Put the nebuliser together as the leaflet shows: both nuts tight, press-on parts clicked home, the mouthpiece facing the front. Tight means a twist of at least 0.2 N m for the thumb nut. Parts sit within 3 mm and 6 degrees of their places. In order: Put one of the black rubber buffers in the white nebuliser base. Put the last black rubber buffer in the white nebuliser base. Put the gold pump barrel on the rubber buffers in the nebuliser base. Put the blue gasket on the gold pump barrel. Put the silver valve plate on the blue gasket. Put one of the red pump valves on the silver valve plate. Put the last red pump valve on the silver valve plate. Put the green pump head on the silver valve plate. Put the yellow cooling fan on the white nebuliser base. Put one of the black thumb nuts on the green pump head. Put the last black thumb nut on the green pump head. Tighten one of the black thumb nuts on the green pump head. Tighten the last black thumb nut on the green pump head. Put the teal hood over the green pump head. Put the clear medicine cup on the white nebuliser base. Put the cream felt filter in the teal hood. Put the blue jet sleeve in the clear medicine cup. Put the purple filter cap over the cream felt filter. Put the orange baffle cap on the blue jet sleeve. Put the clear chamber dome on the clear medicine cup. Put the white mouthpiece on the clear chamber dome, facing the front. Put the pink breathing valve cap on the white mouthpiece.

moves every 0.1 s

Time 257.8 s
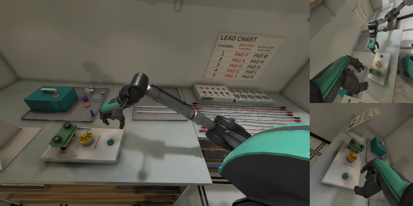C538 R464587326499600500404499529029t515517624i515577625m506543574r490540566l478539559e564573311 L400526297500600500433500425038t515480624i524427625m506427625r490460566l478461559e383535222 E469533

R524487535500530499500
R520489530500523499500
R516491522500515500500
R509495512
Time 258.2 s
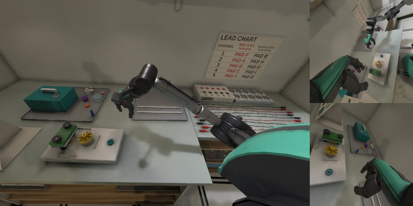C538 R472583338500600499419500559029t515517624i515578625m506543574r490540566l478539559e568571311 L400526297500600500433500425038t515480624i524427625m506427625r490460566l478461559e383535222 E469533

L500500500
R500500500501500499500
hold
hold
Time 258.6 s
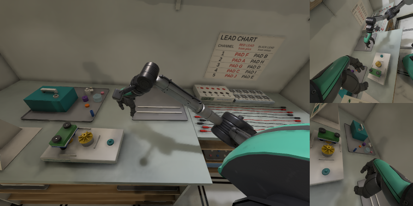C538 R473582340500600500420500560029t515517624i515578625m506543574r490540566l478539559e568570311 L400526297500600500433500425038t515480624i524427625m506427625r490460566l478461559e383535222 E469533

R500500500
hold
Rt500499500i500501501m500500501
Rt500493501i502506502m499501512
Rt500485502i504517502m498513534
Rt501481500i505524499m499544547
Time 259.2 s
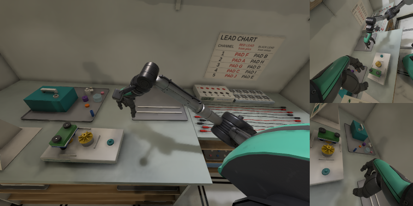C538 R473583340500600500420500560048t515506626i517590627m505548598r490540566l478539559e568570311 L400526297500600500433500425038t515480624i524427625m506427625r490460566l478461559e383535222 E469533

Rt501481498i506517498m501558537
Rt500485497i506511497m502550517
Rm501522502
Rm500509500
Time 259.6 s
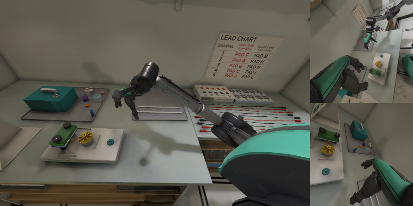C538 R473583340500600500420500560096t515488623i524605624m506603625r490540566l478539559e568570311 L400526297500600500433500425038t515480624i524427625m506427625r490460566l478461559e383535222 E469533

Ri500501500
Rm500503500
B501502500
B505508500
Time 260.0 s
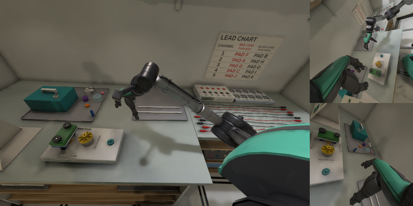C538 R473582340500600500420500560096t515488623i524606624m506606626r490540566l478539559e568570311 L400526297500600500433500425038t515480624i524427625m506427625r490460566l478461559e383535222 E469533

B510517500
B515527500
B520536500
B525544499
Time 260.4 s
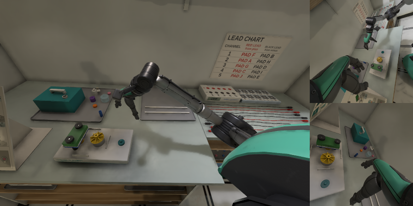C538 R473582340500600500420500560096t515488623i524605624m506606625r490540566l478539559e570570311 L400526297500600500433500425038t515480624i524427625m506427625r490460566l478461559e385535222 E469533

B529550499
B531555499
B533559500
B535562499
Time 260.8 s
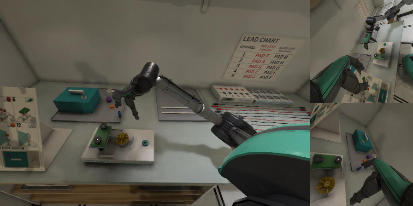C538 R473583340500600500420500560096t515488623i524605624m506606625r490540566l478539559e571570311 L400526297500600499433500425038t515480624i524427625m506427625r490460566l478461559e386535222 E469533

B535562499
B534561499
B533558500
B531555500
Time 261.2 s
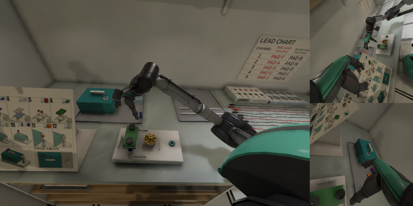C538 R473583340500600500420500560096t515488623i524605624m506606625r490540566l478539559e572570311 L400526297500600500433500425038t515480624i524427625m506427625r490460566l478461559e387535222 E469533

R501500500 B528549499
B524542499
B520534500
B514526500
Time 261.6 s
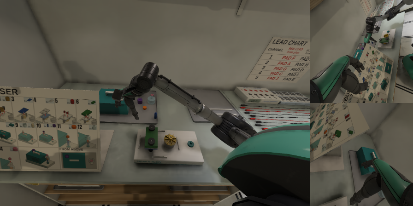C538 R473583340501600500420500560096t515488623i524605624m506606625r490540566l478539559e570570311 L400526297501600500433500425038t515480624i524427625m506427625r490460566l478461559e385535222 E469533

B509516500
hold
hold
hold
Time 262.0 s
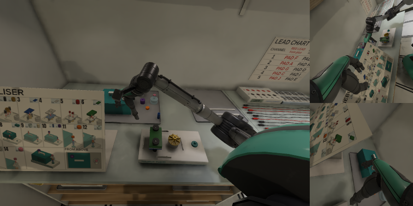C538 R473583340500600500420500560096t515488623i524605624m506606625r490540566l478539559e568570311 L400526297500600500433500425038t515480624i524427625m506427625r490460566l478461559e383535222 E469533

hold
hold
hold
hold
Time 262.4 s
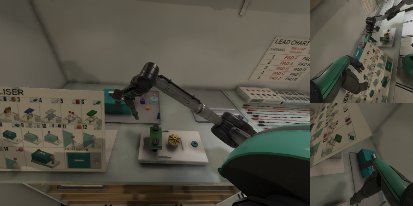C538 R473583340500600500420500560096t515488623i524605624m506606625r490540566l478539559e568570311 L400526297500600500433500425038t515480624i524427625m506427625r490460566l478461559e383535222 E469533

hold
R498488504500503500500t500503501i500497501m500497500
R494477511500508500500t500508501i500492501m500491500
R484474527500516500500t500511501i500489501m500488500
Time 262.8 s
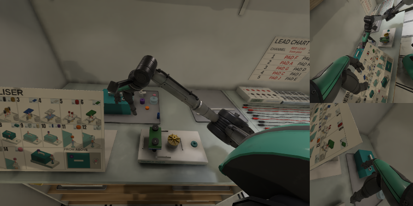C538 R471577343500600500425500566092t515493624i523599626m506600625r490540566l478539559e564569313 L400526297500600500433500425038t515480624i524427625m506427625r490460566l478461559e383535222 E469533

R476479541500523500500t500512501i500488500m500488500
R471487549500528501500t500511500i500490500m500488500
R471494551501530501500t500511500i500489500m500488500
R472500551501531501500t500511500i500489500m500488500
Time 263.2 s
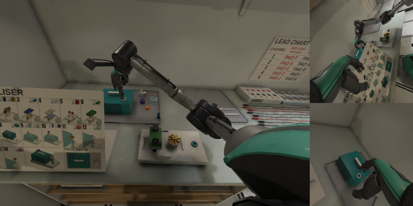C538 R460573363500600499456501590063t515507625i523585626m506585625r490540566l478539559e546564318 L400526297500600499433500425038t515480624i524427625m506427625r490460566l478461559e383535222 E469533

R472503550501531501500t500511500i500490500m500488500
R473513547501528500500t500510500i500489500m500488500
R477521541502524500500t500509500i500495500m500495500
R485524527502516500500t500502500i500494500m500496500
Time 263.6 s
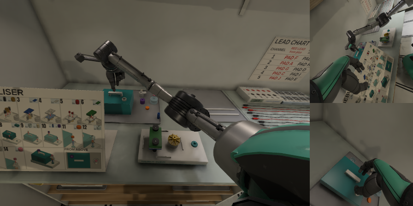C538 R449579381500600498491502600040t515519625i523574626m506573626r490540566l478539559e526556318 L400526297500600500433500425038t515480624i524427625m506427625r490460566l478461559e383535222 E469533

R493521513502509501500t500503500
R499514504502504501500t500501500i500498500
R501507501t500507499i500497499m500496499r500501499
Rt500501500i500499500m500499500r500501500
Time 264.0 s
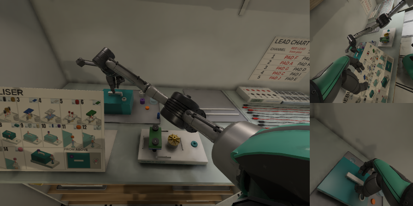C538 R448584383499600500496500600033t515523624i523571625m506570625r490540565l478539559e522556317 L400526297500600500433500425038t515480624i524427625m506427625r490460566l478461559e383535222 E469533

Rt500501500r500500501
Ri500501500r500500501
R500500500
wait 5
R499500499
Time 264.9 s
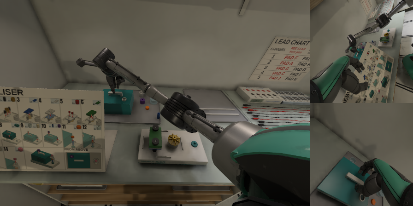C538 R448584383499600500496500600034t515522625i523571625m506571625r490540566l478539559e522556317 L400526297500600500433500425038t515480624i524427625m506427625r490460566l478461559e383535222 E469533

hold
hold
hold
R499506502
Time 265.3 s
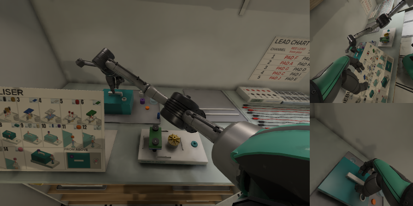C538 R448584383499600500496500600034t515522625i523571625m506571625r490540566l478539559e522556317 L400526297500600500433500425038t515480624i524427625m506427625r490460566l478461559e383535222 E469533

R498513503499500500500
R498516502
R499513501
R500508500
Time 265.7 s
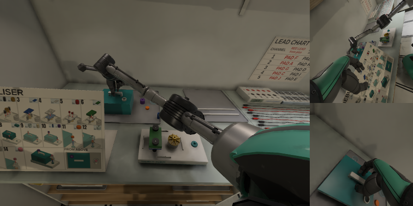C538 R447590383499600499496501600034t515522625i523571625m506571625r490540566l478539559e521558316 L400526297500600500433500425038t515480624i524427625m506427625r490460566l478461559e383535222 E469533

hold
R500500500
R500500500
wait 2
Rt500506500i500496500m500495500
hold
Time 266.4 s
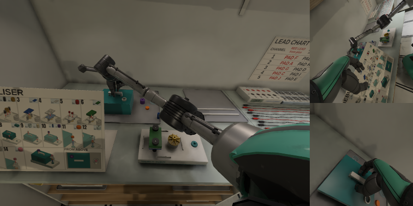C538 R447591383499600499496501600033t515523625i523571625m506570626r490540566l478539559e521558316 L400526297500600500433500425038t515480624i524427625m506427625r490460566l478461559e383535222 E469533

Rt500506500i500496500m500495500
Rt500505500i500495500m500495500
Rt500505500m500495500
Rt500504500i500495500m500495500
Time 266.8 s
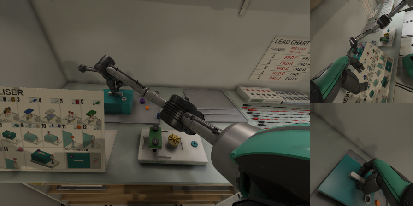C538 R447591383499600499496501600019t515530625i523564625m506563626r490540566l478539559e521558316 L400526297500600500433500425038t515480624i524427625m506427625r490460566l478461559e383535222 E469533

Rt500505500i500495500m500494500
Rt500505500i500495500m500497500
Rt500500499i500495500m500500499
Rt500506498i500498499m500496498
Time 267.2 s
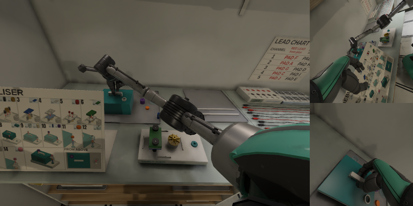C538 R447591383499600499496501600014t515532625i524561626m506561626r490540566l478539559e521558316 L400526297500600500433500425038t515480624i524427625m506427625r490460566l478461559e383535222 E469533

Rt501516494i499494497m500491496r500500498l501500498
Rt503526491i498490496m500487495r500500497
Rt503527489i498489496m499487494l501500497
R500492499t503526490r500500497
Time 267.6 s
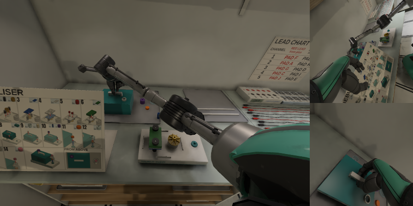C538 R447591383499600499496501600011t515534624i524560625m506560626r490540563l479539557e521558316 L400526297500600500433500425038t515480624i524427625m506427625r490460566l478461559e383535222 E469533

R500479499r500500497l500500498e501489505
R500461499500495500500i498488496l500500498
R502447498500488500500r500500497l500500498
R503440496500482500500
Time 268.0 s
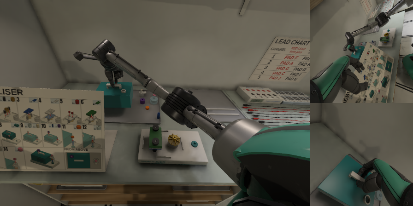C538 R447574383499600499485501599011t515534624i524560625m505560625r490540560l479540554e522553318 L400526297500600499433500425038t515480624i524427625m506427625r490460566l478461559e383535222 E469533

R505438495500477500500r500500497l500501498
R507440493500474500500
R509441491499471500500
R511443488499470499500i498488495r499501499l500501498
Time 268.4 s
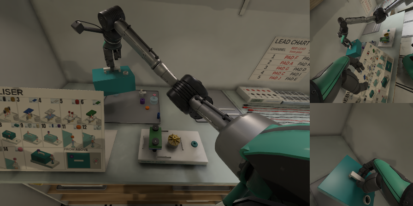C538 R450550380500600499450501586011t515534624i524560625m505560625r491540558l479541552e526544322 L400526297500600499433500425038t515480624i524427625m506427625r490460566l478461559e383535222 E469533

R514445485500469500500
R517450482500468500500
R520455480500468500500t502525490r500501499
R523460477499468500500
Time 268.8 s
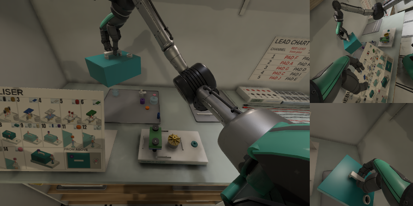C538 R457530373501600500417500556011t515534624i524560625m505559625r490541557l478541551e530536324 L400526297500600500433500425038t515480624i524427625m506427625r490460566l478461559e383535222 E469533

R525465475499468500500
R527471472499468500500r500502499e514488503
R529477470500468500500e522488504
R532483469500468499500e529488504
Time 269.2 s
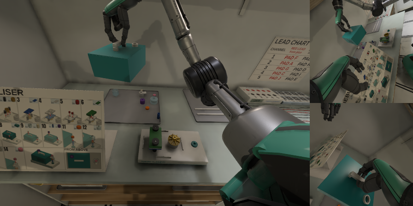C538 R469520362500600501401500514011t515534624i524560625m505560625r490543556l478541551e536531325 L400526297500600500433500425038t515480624i524427625m506427625r490460566l478461559e383535222 E469533

R533488468499468499500e532489503
R534493468499468499500e532490502
R533496467499468500500e533493500
R534500466498468499500e533494498
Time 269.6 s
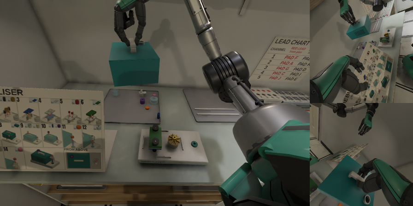C538 R482517348500600502405501469011t515534624i524560625m505559625r490543556l478541551e550528326 L400526297500600500433500425038t515480624i524427625m506427625r490460566l478461559e383535222 E469533

R534504466498468499500e534497496
R535508466499468499500e534497495
R535512466499469499500e536497493
R534518467498469499500e536499491
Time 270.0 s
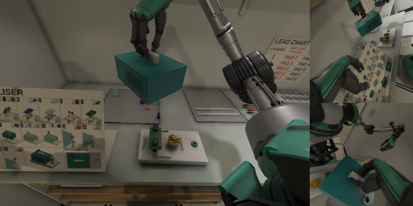C538 R496520334499600503428502430011t515534624i524560625m505560625r490543556l478541551e564526324 L400526297500600499433500425038t515480624i524427625m506427625r490460566l478461559e383535222 E469533

R533525467498468499500e536501489
R531533469498468499500e532508489
R528541473498469499500e526515490
R523549478498471499500e521519491
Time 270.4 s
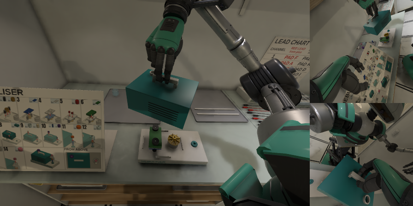C538 R509535322498600502466501406011t515534624i524560625m505560625r490543556l478541551e577529320 L400526297500600500433500425038t515480624i524427625m506427625r490460566l478461559e383535222 E469533

R518554483499474498500
R512557488499477498500
R507558494499480499500
R504558497499485499500
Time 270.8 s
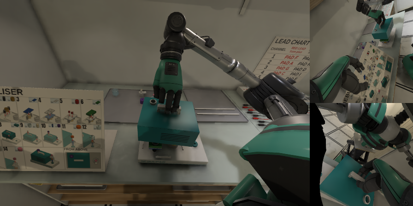C538 R513558318498600501497501400011t515534624i524560625m505560625r490543556l478541551e583537317 L400526297500600500433500425038t515480624i524427625m506427625r490460566l478461559e383535222 E469533

R502556499
R500548499e507509494
R500535500
R500520500
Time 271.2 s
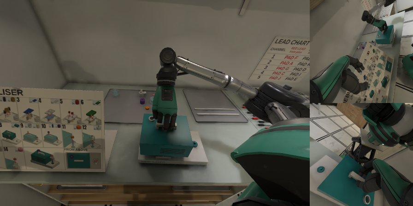C538 R513577318499600501500501400011t515534624i524560625m505559625r490543556l478541551e586542314 L400526297500600500433500425038t515480624i524427625m506427625r490460566l478461559e383535222 E469533

R500509500
hold
hold
hold
R500499499
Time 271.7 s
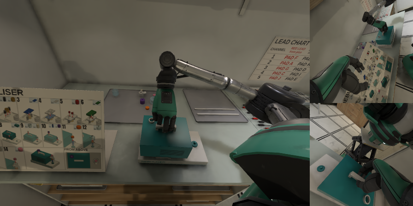C538 R513578318499600501500501400011t515534624i524560625m505560625r490543556l478541551e586542314 L400526297500600500433500425038t515480624i524427625m506427625r490460566l478461559e383535222 E469533

hold
hold
hold
R500499501499499501500
R500500502498498501500
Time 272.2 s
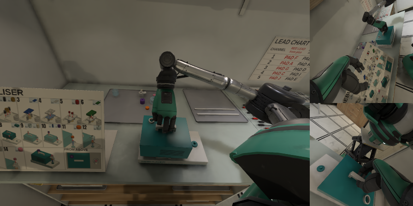C538 R513578318499600500501500400011t515534624i524560625m505559625r490543556l478541551e586543314 L400526297500600500433500425038t515480624i524427625m506427625r490460566l478461559e383535222 E469533

R500502502498497501500
R500504501
R500504500
R500504499
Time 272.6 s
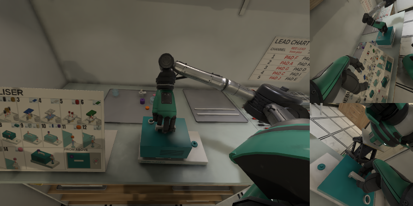C538 R513580318498600498503498400011t515534624i524560625m505559625r490543556l478541551e586543314 L400526297500600500433500425038t515480624i524427625m506427625r490460566l478461559e383535222 E469533

R500504499
R500504499
R500504500
R500504500
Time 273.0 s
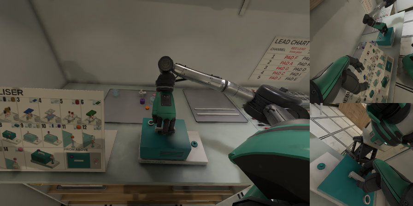C538 R513582318498600498503499400011t515534624i524560625m505560625r490543556l478541551e586544314 L400526297500600500433500425038t515480624i524427625m506427625r490460566l478461559e383535222 E469533

R500504500
R500505499
R500506500
R500498500
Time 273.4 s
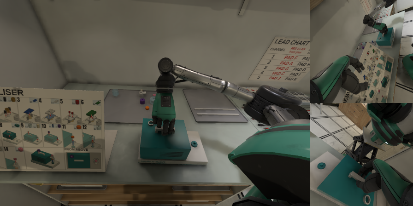C538 R513583319498600499503499400010t515534624i524559625m505559625r490543556l478541551e586544314 L400526297500600500433500425038t515480624i524427625m506427625r490460566l478461559e383535222 E469533

hold
hold
hold
hold
hold
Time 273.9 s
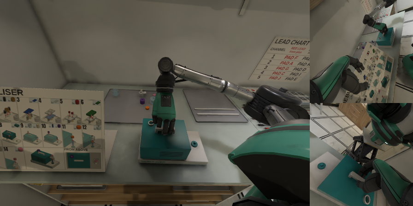C538 R513583318498600498503499400011t515534624i524560625m505559625r490543556l478541551e586544314 L400526297500600500433500425038t515480624i524427625m506427625r490460566l478461559e383535222 E469533

R499498499
R499497499t501525490m500488495
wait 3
R500498499t500513496i499494498m500494497
Rt500501500i499500500m499500500
Rt500499500i500501500m500501500
Rt500499500i500502500m500502500
Rt500499500i500502500m500502500
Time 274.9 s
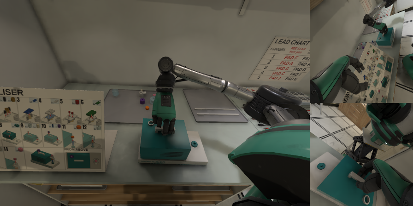C538 R513582318498600498503499400015t515531625i523561625m506561626r490543556l478541551e586544314 L400526297500600500433500425038t515480624i524427625m506427625r490460566l478461559e383535222 E469533

Rt500498500i500503500m500503500
Rt500494499i500506500m500506499r500498504l500500502
Ri500504500r500499503l500499503
Rt500497499r500498507l501498506
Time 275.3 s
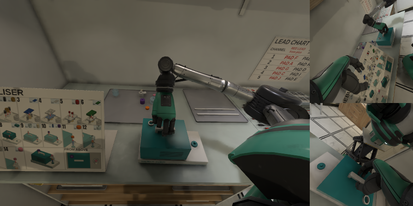C538 R513582318498600498503499400025t515527624i523566625m506566625r490542558l478541552e586544314 L400526297500600500433500425038t515480624i524427625m506427625r490460566l478461559e383535222 E469533

Rt500499500r500500504l500499504
R500493500500501500500r500500504
R500480501500502500500r500500502l500500502
R504471510500509500500r500500502
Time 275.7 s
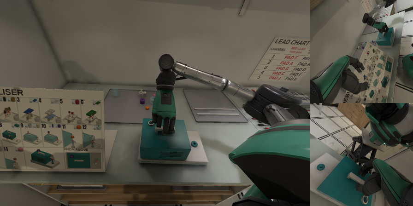C538 R513579318498600499502499400027t515526624i523567625m506567625r490541563l478540557e586543314 L400526297500600499433500425038t515480624i524427625m506427625r490460566l478461559e383535222 E469533

R509471524500520500500
R513477535500528500500r500499502l500500502
R513484537500531500500
R511489534501531500500
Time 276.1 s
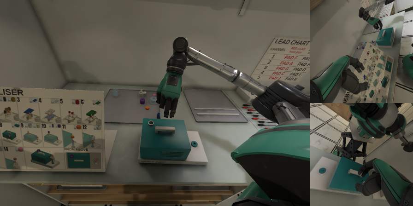C538 R517569331498600499468498405027t515526624i523567625m506567625r490540566l478539559e590539312 L400526297500600500433500425038t515480624i524427625m506427625r490460566l478461559e383535222 E469533

R510491531501531500500l501500500
R510491530501531500500
R511491530500532500500
R511491531500532499500
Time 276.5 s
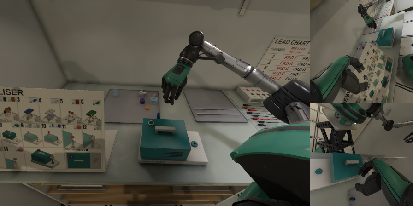C538 R521566344498600500430499429027t515526624i523567625m506567625r490540566l479540559e595537308 L400526297500600500433500425038t515480624i524427625m506427625r490460566l478461559e383535222 E469533

R511491532500531499500
R511491534501531500500
R512490537501531500500
R511489535500526500500
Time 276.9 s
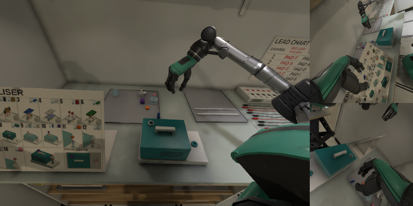C538 R526562358499600500406499467027t515526624i523567625m506567625r490540566l479540559e597535306 L400526297500600500433500425038t515480624i524427625m506427625r490460566l478461559e383535222 E469533

R510491530500518500500e497496503
R506494520501511500500
hold
R500499501
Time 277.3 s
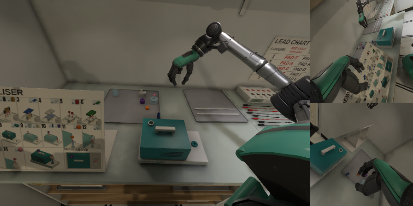C538 R529559367499600500401499485027t515526624i523567625m506567625r490540566l479540559e596534307 L400526297500600500433500425038t515480624i524427625m506427625r490460566l478461559e383535222 E469533

hold
hold
Ri500502501m500499500
R500500500t500492502i499512503m500492496
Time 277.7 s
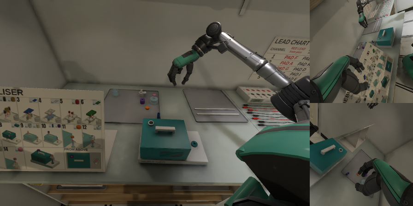C538 R529559367500600500401500485027t515526624i523568626m506567625r490540566l479540559e597534307 L400526297500600500433500425038t515480624i524427625m506427625r490460566l478461559e383535222 E469533

Rt500478502i497523502m499479477
Rt500468500i496532499m500478461
Rt500471497i493527496m499487458
Rt500481496m501497474
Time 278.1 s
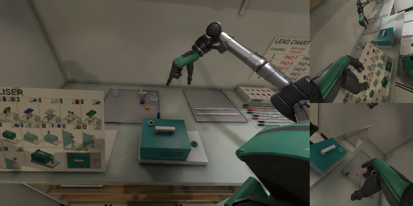C538 R529559367500600500401500485065t515493624i518603625m505544582r490540566l479540559e597534307 L400526297500600500433500425038t515480624i524427625m506427625r490460566l478461559e383535222 E469533

Rm501500488
Rm501499496
Rt500499500
Rm500500499
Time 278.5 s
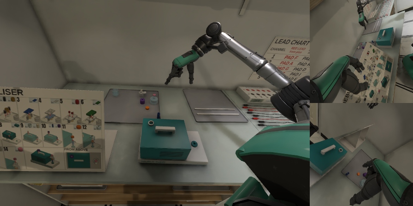C538 R529559367500600500401500485072t515487623i516605624m506543575r490540566l479540559e596534307 L400526297500600500433500425038t515480624i524427625m506427625r490460566l478461559e383535222 E469533

hold
hold
B500500503
B500500513
B500499528
